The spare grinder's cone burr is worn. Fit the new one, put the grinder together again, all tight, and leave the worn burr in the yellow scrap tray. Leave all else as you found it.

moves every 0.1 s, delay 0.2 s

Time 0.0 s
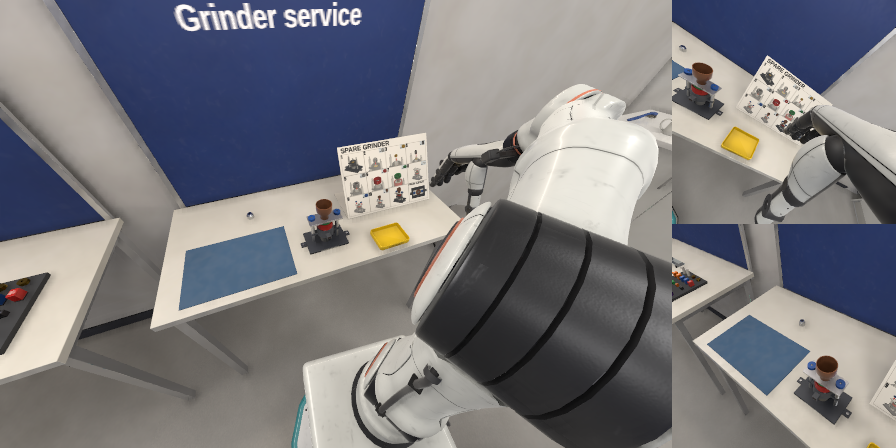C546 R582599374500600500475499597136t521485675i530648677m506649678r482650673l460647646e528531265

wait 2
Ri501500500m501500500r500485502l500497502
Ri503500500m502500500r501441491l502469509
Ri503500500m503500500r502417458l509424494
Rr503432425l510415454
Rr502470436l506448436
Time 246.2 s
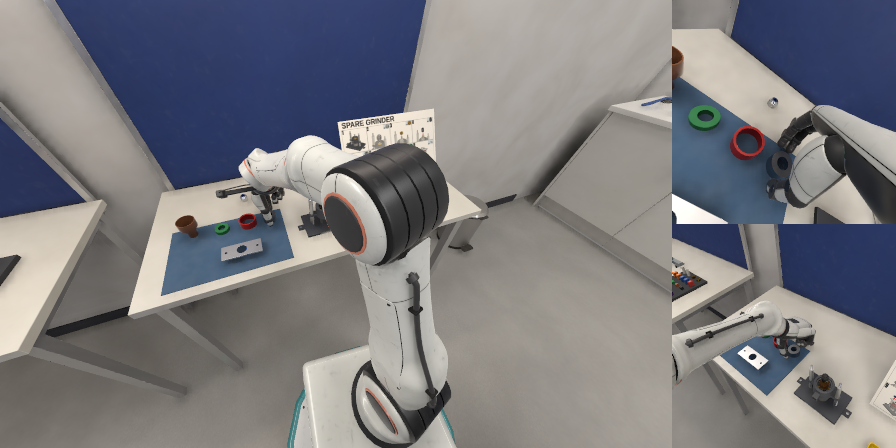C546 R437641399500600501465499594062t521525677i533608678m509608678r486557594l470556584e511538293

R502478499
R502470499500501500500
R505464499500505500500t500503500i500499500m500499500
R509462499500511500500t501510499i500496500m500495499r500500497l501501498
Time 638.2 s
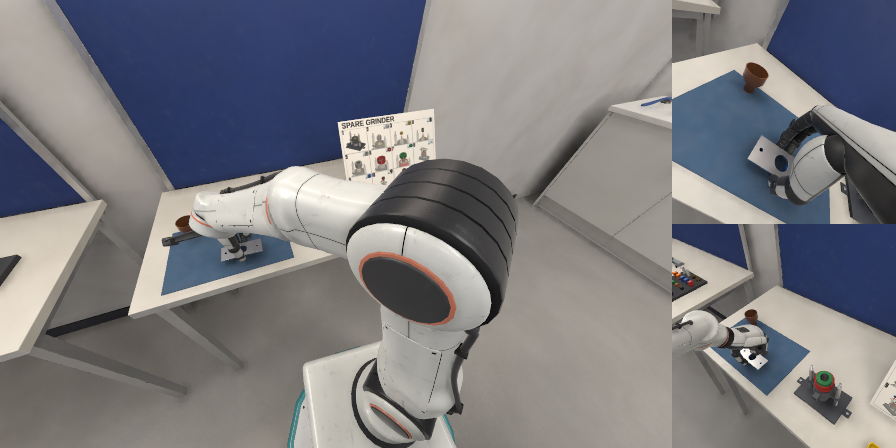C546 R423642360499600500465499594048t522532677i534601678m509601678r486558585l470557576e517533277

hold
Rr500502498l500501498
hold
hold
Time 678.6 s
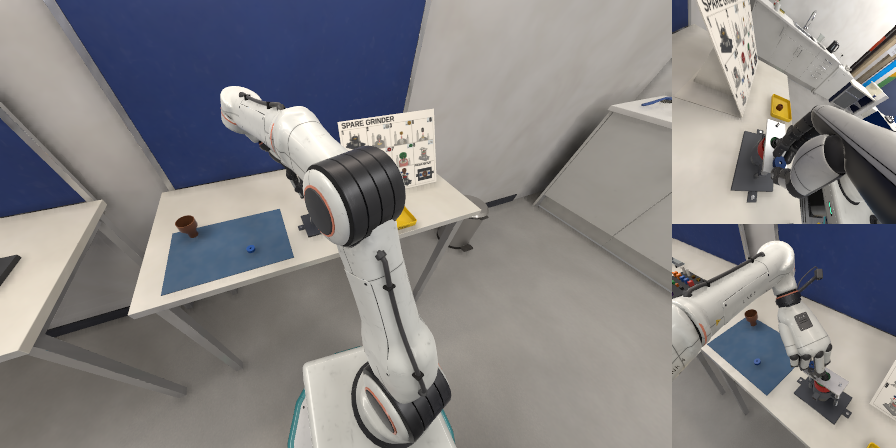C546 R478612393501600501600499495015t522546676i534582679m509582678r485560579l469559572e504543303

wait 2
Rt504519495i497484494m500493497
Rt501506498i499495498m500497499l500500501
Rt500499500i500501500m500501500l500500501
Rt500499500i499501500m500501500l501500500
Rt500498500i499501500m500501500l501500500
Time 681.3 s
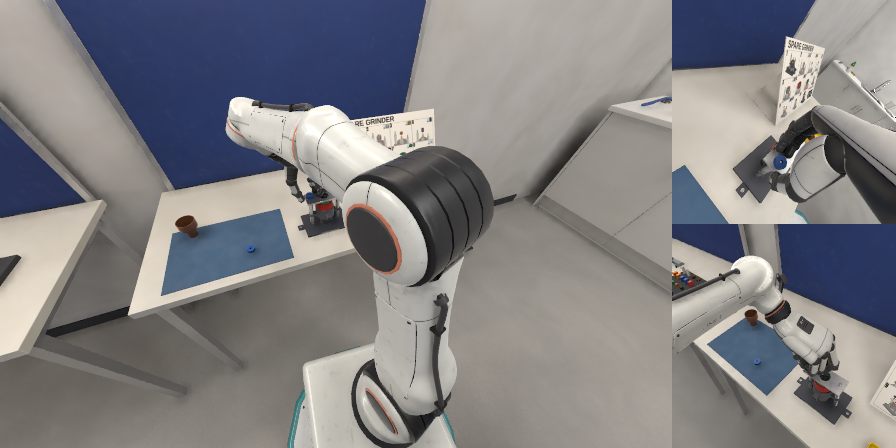C546 R477612393500600500575500566037t521537676i533595678m509595678r486557594l470555584e516535286

R501497500501473501500
R501498499501473501500
R502498499501474501500
R501498499501474501500
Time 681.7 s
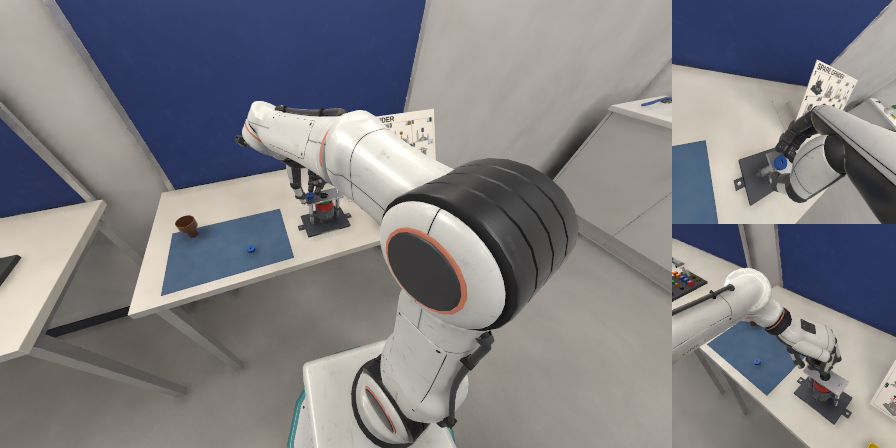C546 R477612393501600500543500590037t521537676i533595678m509595678r486557594l470555584e523533277

R501499500501474501500
R502499500501476501500
R502499500500478501500
R502498500500480501500
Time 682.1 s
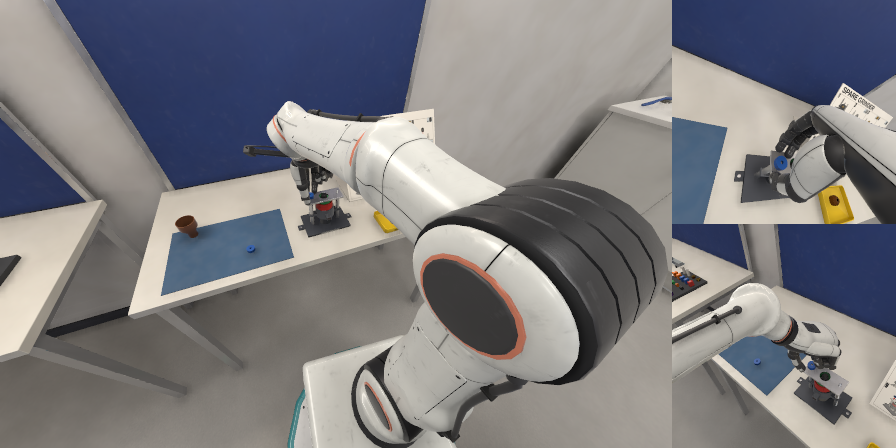C546 R477612392501600500506500600037t521537676i533595678m509595678r486557594l470555584e528532270

R502499500500482501500
R501499499501483501500
R501499499500483501500
R501499500500484501500
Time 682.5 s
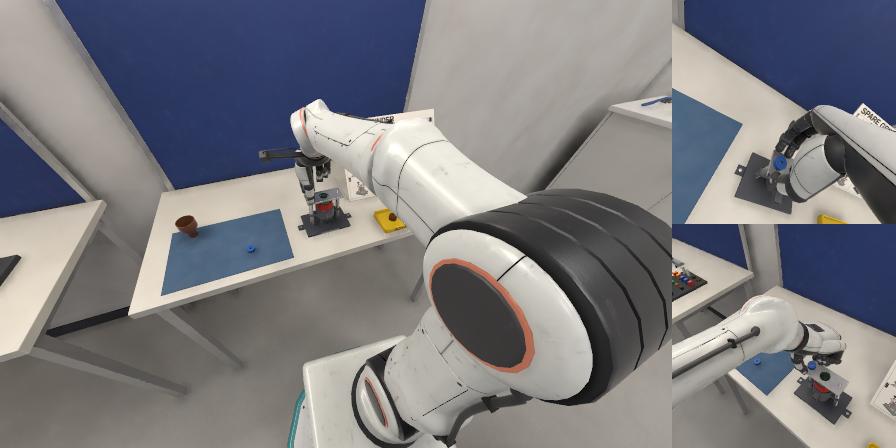C546 R477612392501600500476500597037t521537676i533595678m509595678r486557594l470555584e530532267

R501500500500484501500
R502500500500484501500
R502500500500483501500
R501500500500483501500
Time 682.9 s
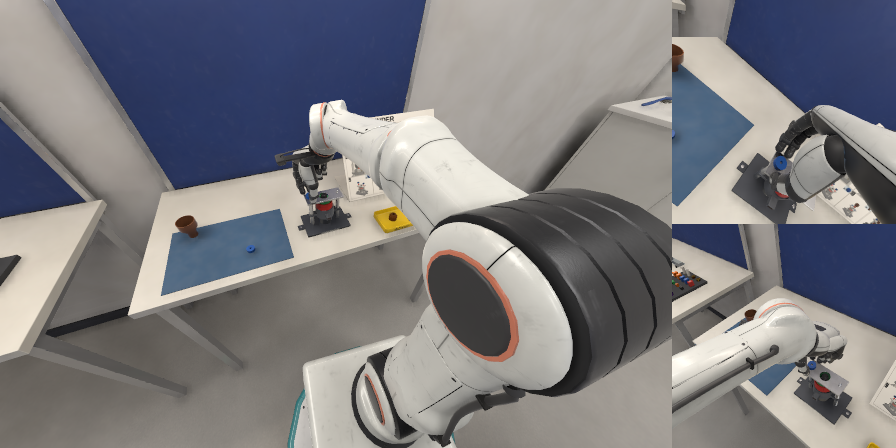C546 R477612392500600501453500588037t521537676i533595678m509595678r486557594l470555584e529532268

R501499500500482501500
R501499500499482501500
R501500500499481501500
R501500500499479501500
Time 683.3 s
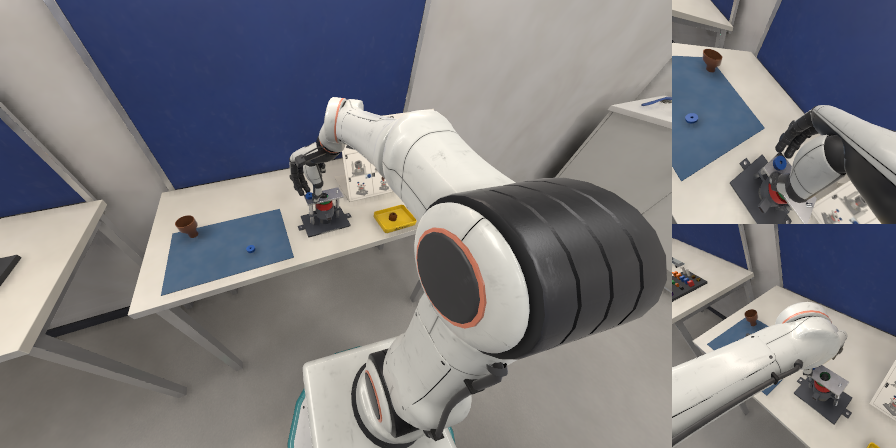C546 R478612392500600501431499572037t521537676i533595678m509595678r486557594l470555584e529532271

R501500500499477500500
R501500500499476500500
R500500499499475500500
R501499499499474500500
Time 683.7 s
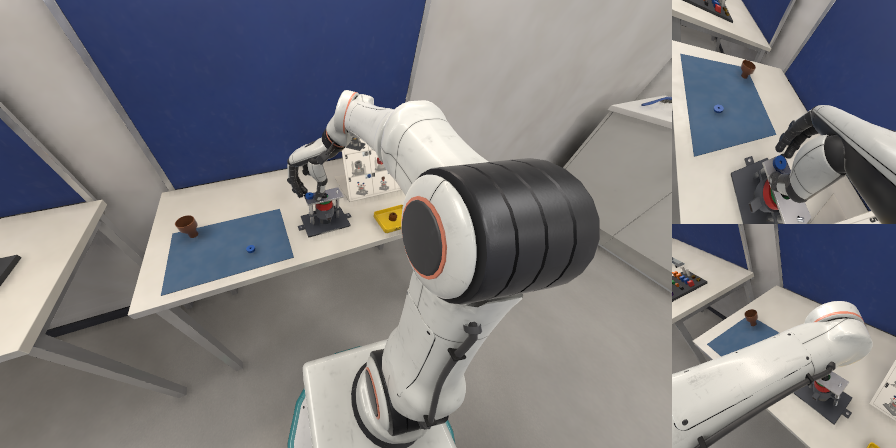C546 R478612392500600501413499550037t521537676i533595678m509595678r486557594l470555584e527533279

R501500500499473500500
R501500500499473500500
R500500499498474500500
R501500499498474500500
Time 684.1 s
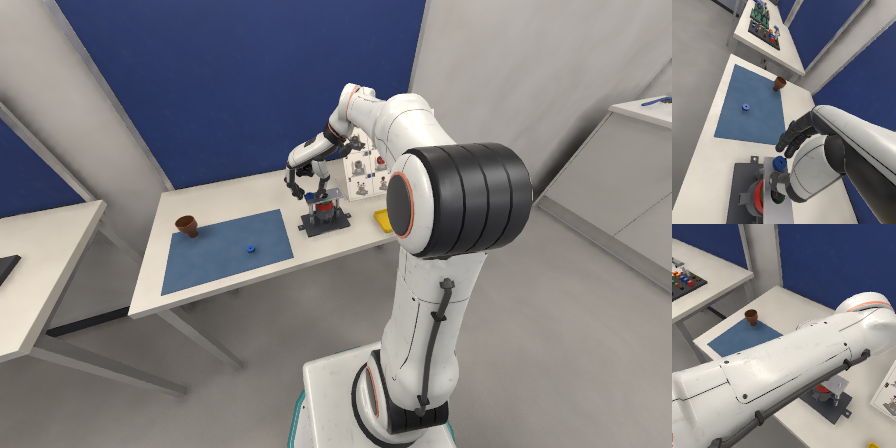C546 R478612392499600501400499507037t521537676i533595678m509595678r486557594l470555584e526535291

R501501500498474500500
R501500500498475499500
R501500499499480499500
R500500499499485499500
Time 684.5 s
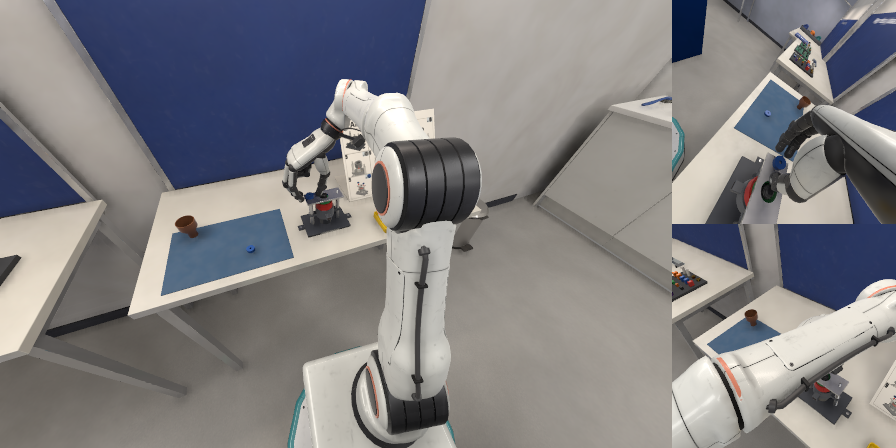C546 R478612392498600501405499468037t521537676i533595678m509595678r486557594l470555584e524540304

R501500499499492499500
R501500499
hold
hold
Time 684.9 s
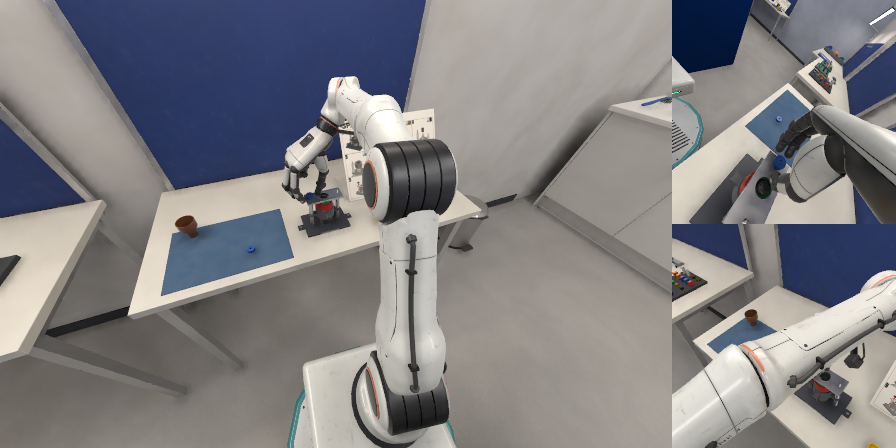C546 R478612392499600500413499451037t521537676i533595678m509595678r486557594l470555584e522543311

R501499499499500500500
hold
Rt500504501i500495500m500494500
hold
Rt500505500i500495500m500494500
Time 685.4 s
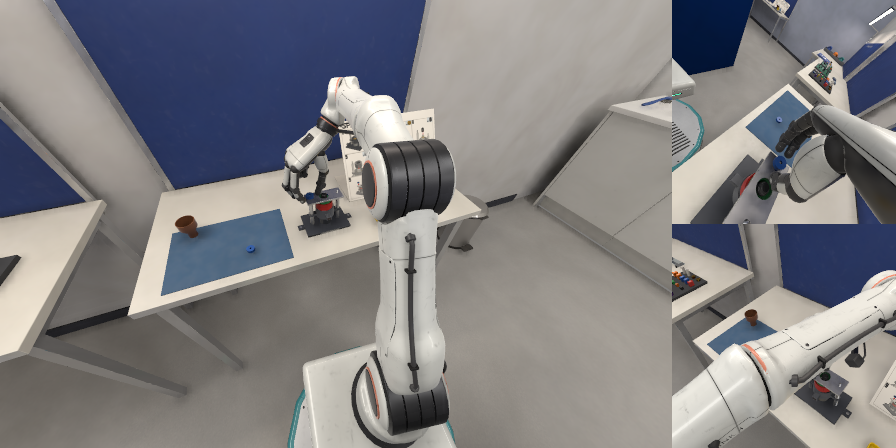C546 R478612392499600499413499451037t521537676i533595678m509595678r486557594l470555584e522544311

Rt500506500i500495500m500494500
Rt500506500i500495500m500494500
Rt500505500i500494500m500494500
Rt500500499i500494500m500499500
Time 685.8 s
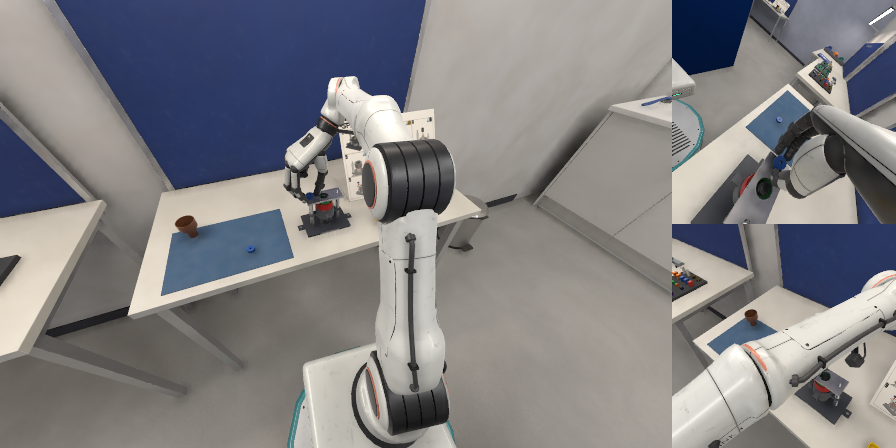C546 R478612392499600499413499451024t521543677i533589678m509588678r486557594l470555584e522544311

Rt500500499i500497500m500499499
Rt501513497i499496498m500494497r500500498l500500499
R501500499t502522494i498493497m500490496r500500496l500500496
R501500499500503500500t502523494i498492497m499490496r500500496l501500496
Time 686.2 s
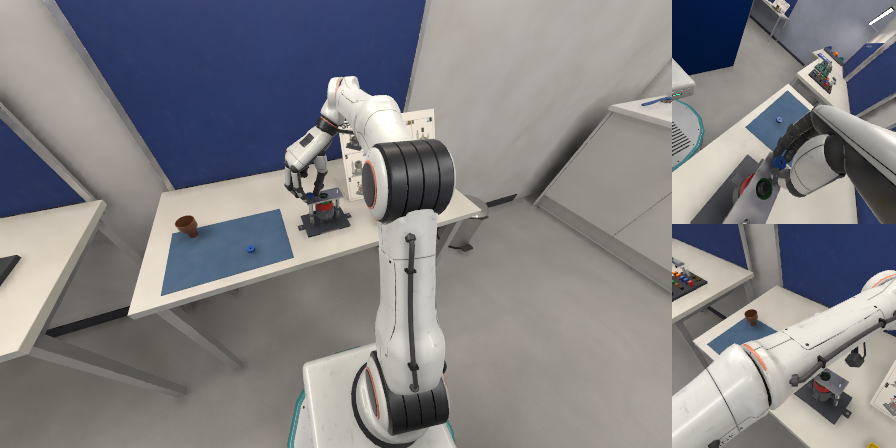C546 R478612392499600499413499451019t521544677i534584679m509585679r486557594l470555584e522544311

R500499499500508500500t502521494i499491497m499490496r500500496l501501496
R500499499500515500500r500500496l501501496
R500499499501522500500t502522493m500489495r500500496
R501499498501525500500t502524492i498489496m500488495r500501496l500501497
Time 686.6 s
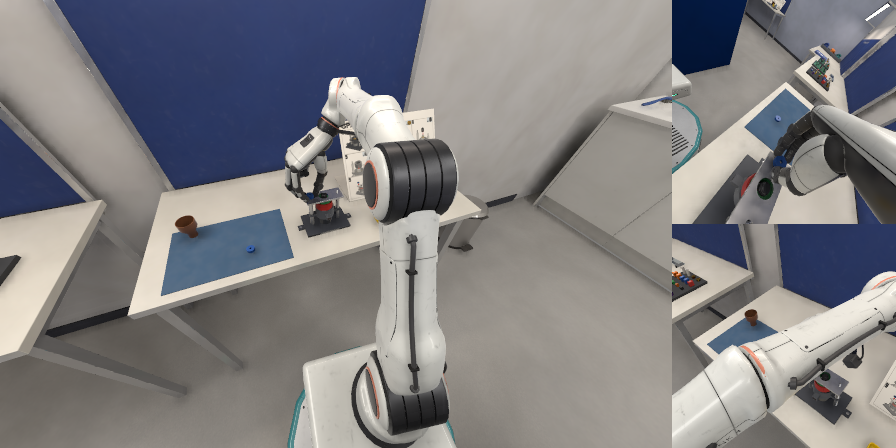C546 R478612392500600499410499456015t522547677i534584678m508583678r486557589l470556580e523543310

R500499498501526500500t502527491i497488496m500487495r500501496l500501497
R500499498501527501500t503528490i497488495m499486494r500501496l500501497
R500499498501527501500r499501496l500501497
R500499498501527500500
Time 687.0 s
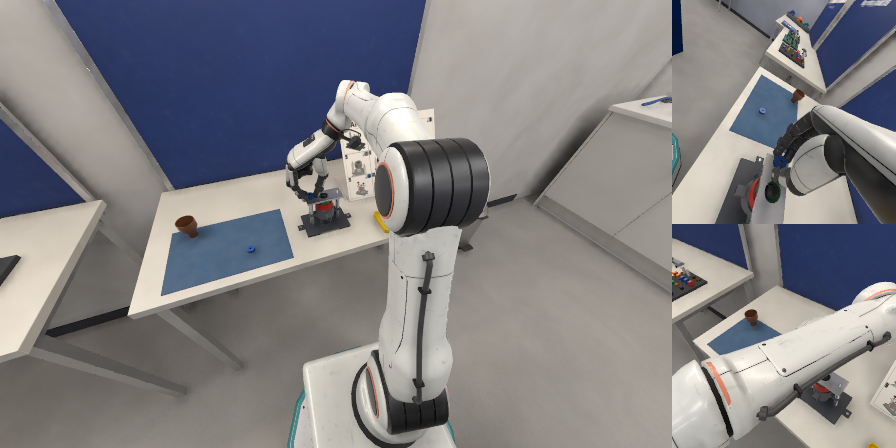C546 R478612392500600498400500490015t521547677i534583678m509583678r486558584l470557576e525538300

R500498498501527500500r499502498l500501499
R499498498502526500500
R499498499502526500500
R499498499502524500500
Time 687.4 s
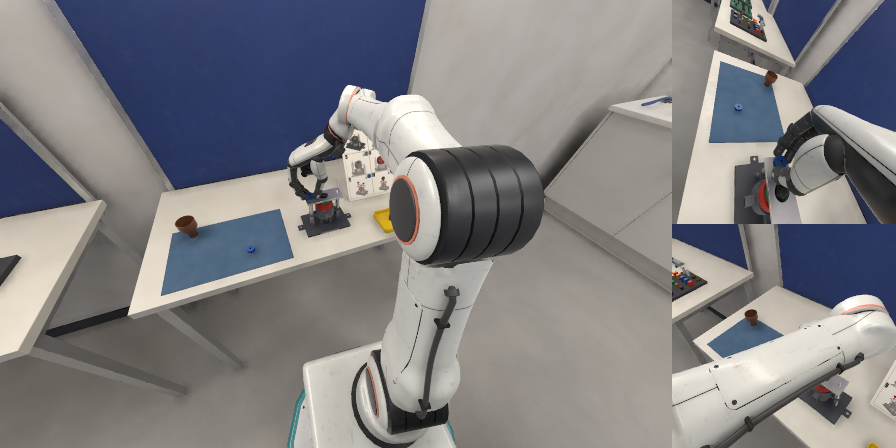C546 R478612392500600498405500530015t521547677i534584677m508583678r486559580l469559573e527534287

R499498499501523500500t504528490r500502499
R499499499501522500500
R499499499501520500500
R499499499501519500500
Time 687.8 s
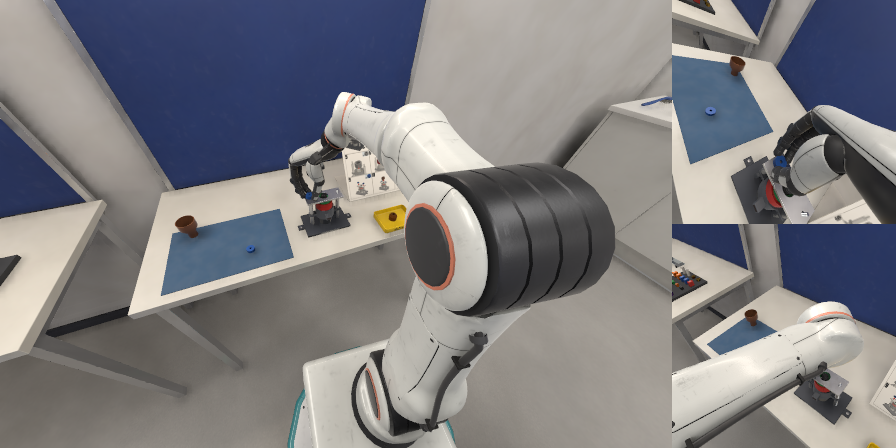C546 R478612392500600499419500559014t521547677i534584677m508583678r486560580l469559573e528532276

R499499499501518500500
R499499499501517500500
R499499499501517500500
R499499499501516499500
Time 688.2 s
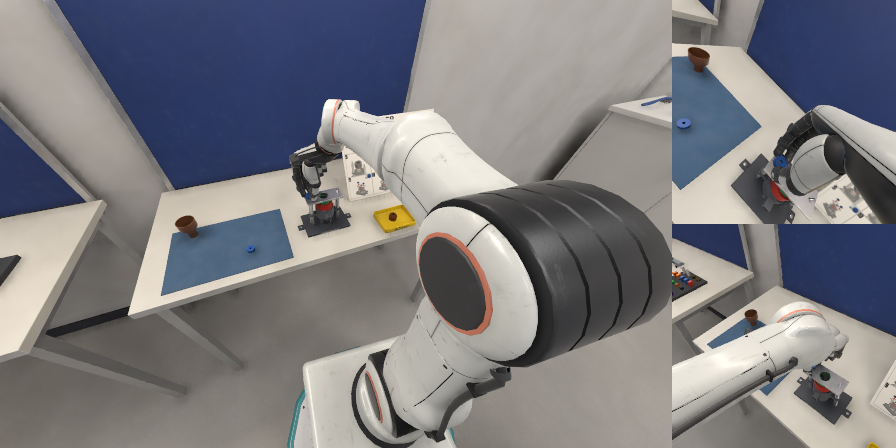C546 R478612392499600499441500581014t521547677i534583677m508583678r486561579l469559573e529532270

R499499499500516499500
R499499499500516500500
R499499499500516500500
R499499499500518499500
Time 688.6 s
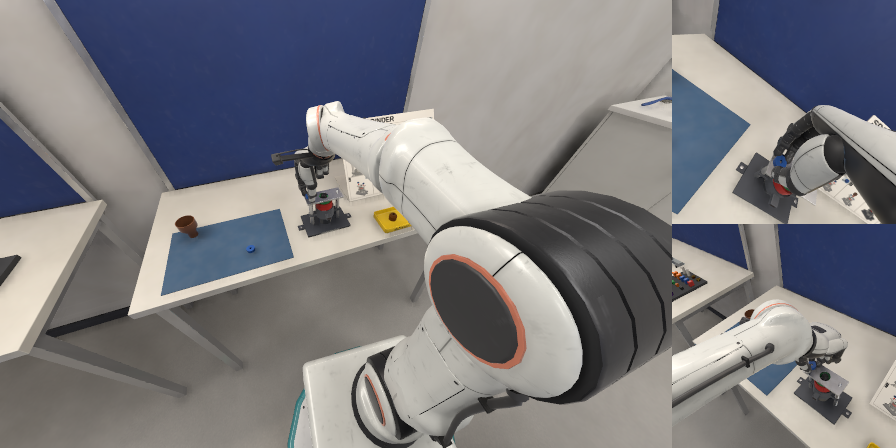C546 R478612392499600500463499593014t521548677i534584677m508583678r486561579l469559573e530532267

R499499500500519499500
R499499499500520499500
R499499500500522500500
R500499500500524500500
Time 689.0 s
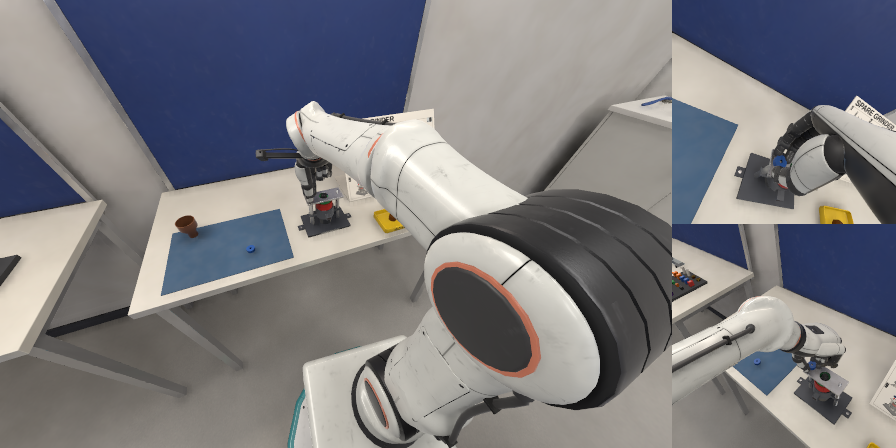C546 R478612392499600500492500600014t521548676i534584677m508583678r486561579l469559573e530532267

R499499500500526499500
R499499500500527499500
R499499500500526499500
R500499500500527499500
